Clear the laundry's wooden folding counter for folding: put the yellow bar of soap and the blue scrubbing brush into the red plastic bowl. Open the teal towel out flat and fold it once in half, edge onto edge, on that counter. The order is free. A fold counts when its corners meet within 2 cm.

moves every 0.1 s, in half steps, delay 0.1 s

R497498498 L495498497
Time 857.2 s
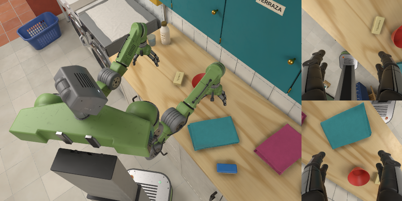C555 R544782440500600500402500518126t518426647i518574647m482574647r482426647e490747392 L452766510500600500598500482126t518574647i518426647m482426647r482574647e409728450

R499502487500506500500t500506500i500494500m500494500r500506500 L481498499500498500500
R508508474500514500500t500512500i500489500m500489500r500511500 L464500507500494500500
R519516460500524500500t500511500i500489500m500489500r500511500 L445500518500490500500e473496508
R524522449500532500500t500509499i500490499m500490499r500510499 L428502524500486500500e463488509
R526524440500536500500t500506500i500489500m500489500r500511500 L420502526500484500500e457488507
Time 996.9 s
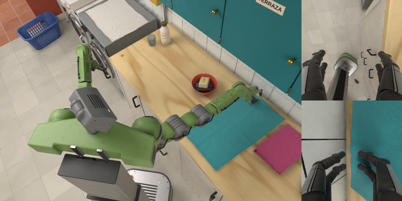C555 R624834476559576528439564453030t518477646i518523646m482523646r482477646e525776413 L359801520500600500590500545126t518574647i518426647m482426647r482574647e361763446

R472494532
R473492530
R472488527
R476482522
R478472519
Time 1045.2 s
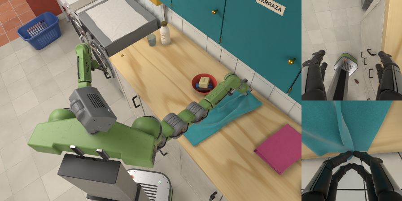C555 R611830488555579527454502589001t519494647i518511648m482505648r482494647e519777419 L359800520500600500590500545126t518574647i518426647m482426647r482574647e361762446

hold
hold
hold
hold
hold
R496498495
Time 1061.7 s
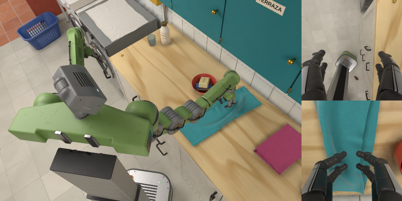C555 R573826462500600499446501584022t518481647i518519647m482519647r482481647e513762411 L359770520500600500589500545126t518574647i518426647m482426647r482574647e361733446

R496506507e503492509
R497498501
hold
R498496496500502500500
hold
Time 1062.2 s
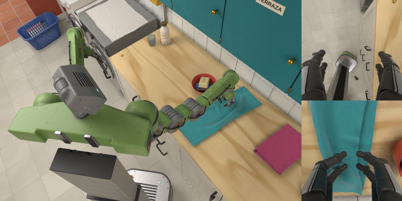C555 R573827464501600500446500584022t518481647i518519647m482519647r482481647e514760413 L359770520500600500589500545126t518574647i518426647m482426647r482574647e361732446

hold
R498516499
R500534500
R498542499500502500500
R498540499
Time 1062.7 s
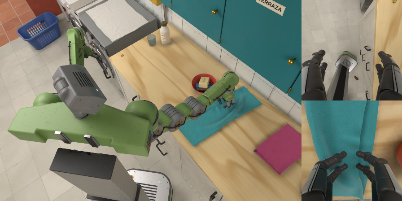C555 R573832464500600499447501585022t518481647i518519647m482519647r482481647e515758414 L359770520500600500590500545126t518574647i518426647m482426647r482574647e361732446

R499530497
R499516497e506490506
Re501502503
R495500497
hold
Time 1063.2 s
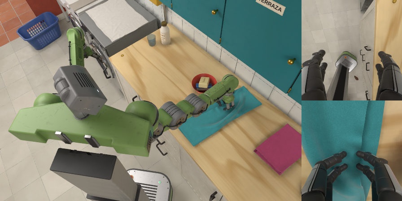C555 R573838465500600500448500585022t518481647i518519647m482519647r482481647e517754416 L359770520500600500590500545126t518574647i518426647m482426647r482574647e361733446

Ri500501500m500501500
Rt500503500i500497500m500497500r500503500
Rt500505500i500495500m500495500r500505500
Rt500505500r500505500
Rt500505500i500495500m500495500r500505500
Rt500505500i500495500m500495500r500506500
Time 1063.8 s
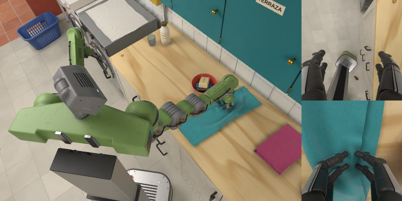C555 R573839465500600500448500585015t518485647i518515647m482516647r482484647e517754416 L359770520500600500590500545126t518574647i518426647m482426647r482574647e361733446

Rt500505500i500495500m500495500r500506500
Rt500506500i500494500m500494500r500506500
Rt500506499i500493499m500494499r500506499
Rt500507499i500492499m500493499r500507499
Rt500503499i500497499m500493499r500508499
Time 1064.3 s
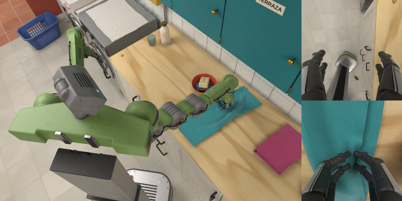C555 R573838465500600500448500585006t518490648i518512648m482510647r482489648e517754416 L359770520500600500590500545126t518574647i518426647m482426647r482574647e361733446

hold
Rt500505498i500493497m500496498r500506497
Rt500509496i500487495m500491495r500511494
Rt500511496i500484494m500487494r500514493
hold
Rt500510496
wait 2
R494488498
R493474503
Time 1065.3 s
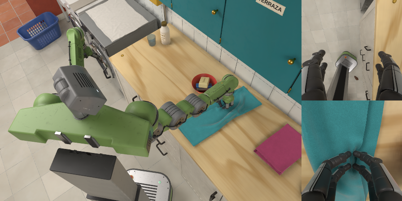C555 R573838465500600500448500585003t518492647i518511648m482509647r482491648e517754416 L359770520500600500590500545126t518574647i518426647m482426647r482574647e361733446

R494466506
R494464506
R492470502
R493478500
R496488499
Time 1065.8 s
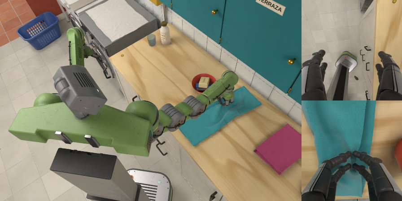C555 R572831466500600500448500585001t518493647i518510648m482508647r482491648e515758415 L359770520500600500590500545126t518574647i518426647m482426647r482574647e361733446

hold
hold
hold
hold
R493498500
R489502505
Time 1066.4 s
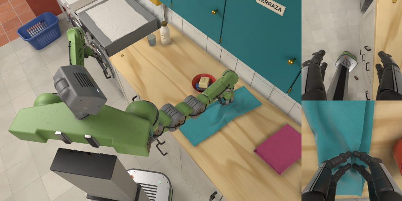C555 R572830467500600500448500585001t518493647i518510648m482508647r482491648e515757415 L359770520500600500590500545126t518574647i518426647m482426647r482574647e361733446

R488504511
R488504514
R488506511
R489504509
R489504505
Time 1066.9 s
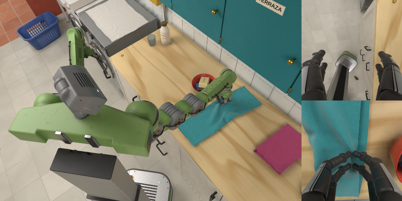C555 R570832470500600499448501585001t518493647i518510648m482508647r482491648e514755418 L359770520500600500590500545126t518574647i518426647m482426647r482574647e361733446

R493498503
R496498499
hold
hold
hold
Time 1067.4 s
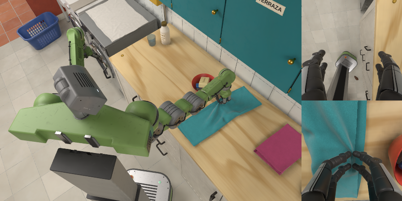C555 R569833471500600500448500585001t518493647i518510648m482508647r482491648e515754419 L359770520500600500590500545126t518574647i518426647m482426647r482574647e361733446

hold
hold
R494496494
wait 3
Rt500506497i500489495m500491496r500511495
Rt500495499i500500498m500502499r500499498
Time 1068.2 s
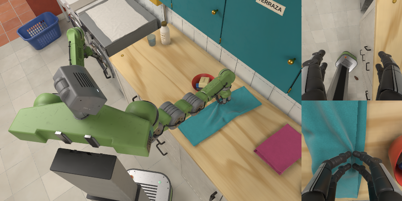C555 R569833471500600500448500585001t518492647i518510648m482508647r482491648e514755418 L359770520500600500590500545126t518574647i518426647m482426647r482574647e361733446

Rt500484500i500513499m500515500r500486499
Rt500481500i500518499m500519500r500482499
Rt500485500i500517500m500517500r500483500
Rt500493500i500509500m500509500r500491500
Rt500498500m500503500
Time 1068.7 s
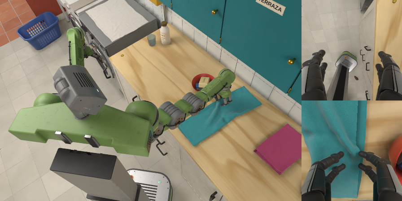C555 R569833471500600500448500585038t518473647i518526647m482526647r482474647e514755418 L359770520500600500590500545126t518574647i518426647m482426647r482574647e361733446

hold
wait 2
R495482497
R496466495
R498456484
R502450468
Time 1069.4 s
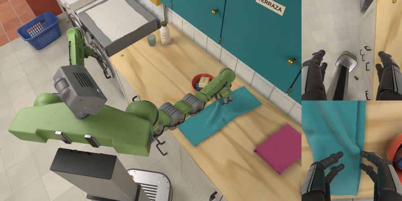C555 R569830471500600500447500585040t518472647i518528647m482528647r482472647e513757418 L359770520500600500590500545126t518574647i518426647m482426647r482574647e361733446

R508448448500498500500
R515450431
R520452417499498502500
R522454409499498502500
R522460409499498502500
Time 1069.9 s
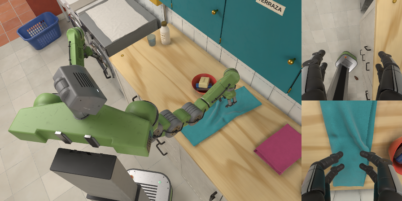C555 R572818459501600501447500585040t518472647i518528647m482528647r482472647e512765408 L359770520500600500590500545126t518574647i518426647m482426647r482574647e361733446

R521468411
R521474411497498501500
R518480411
R517486413499498502500
R518488411499498502500
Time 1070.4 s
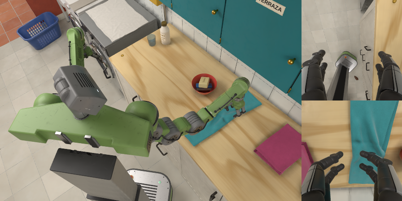C555 R578809436501600501445500584040t518472647i518528647m482528647r482472647e513769397 L359770520500600500589500545126t518574647i518426647m482426647r482574647e361733446

R518488411497498501500
R518488416497498501500
R515490423
R511490433500498500500
R508490452
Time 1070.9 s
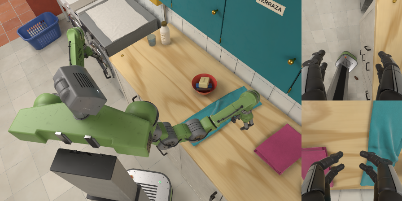C555 R583807412500600500444500583040t518472647i518528647m482528647r482472647e514769387 L359770520500600500589500545126t518574647i518426647m482426647r482574647e361733446

R504494469
R501496484
hold
hold
hold
hold
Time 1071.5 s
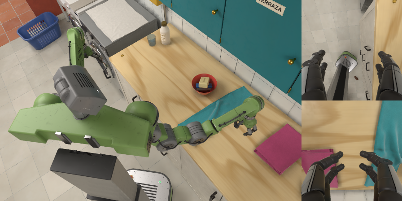C555 R585806405500600500443500582040t518472647i518528647m482528647r482472647e515768384 L359770520500600500589500545126t518574647i518426647m482426647r482574647e361733447

hold
R498498499
Re499480502
Re498480503
hold
R498498499500500500500
hold
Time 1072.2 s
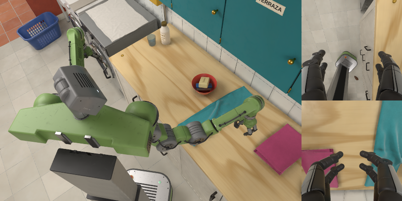C555 R585806405500600500443500582040t518472647i518528647m482528647r482472647e515768384 L359770520500600500590500545126t518574647i518426647m482426647r482574647e361733447

hold
hold
hold
hold
hold
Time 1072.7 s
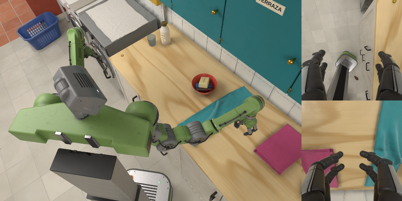C555 R585806405500600500443500582040t518472647i518528647m482528647r482472647e515768384 L359770520500600500590500545126t518574647i518426647m482426647r482574647e361733447

hold
hold
hold
hold
hold
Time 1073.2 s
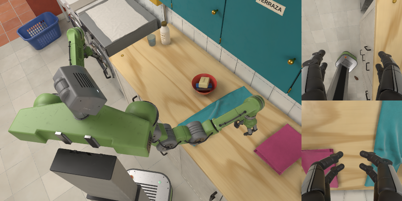C555 R585806405500600500443500582040t518472647i518528647m482528647r482472647e515768384 L359770520500600500589500545126t518574647i518426647m482426647r482574647e361733447

done
